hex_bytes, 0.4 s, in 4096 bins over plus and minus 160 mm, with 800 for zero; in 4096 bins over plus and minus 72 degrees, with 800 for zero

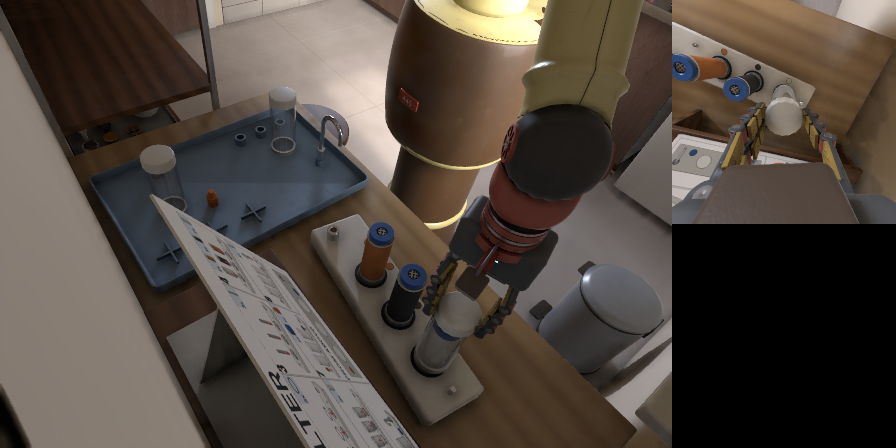R 207 513 288, 1 100 0, 81 0 -58, 57. Base. Camera 720, 6 77 64, 100 -8 0

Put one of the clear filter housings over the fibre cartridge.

8047F38688007F870FA7C800800800
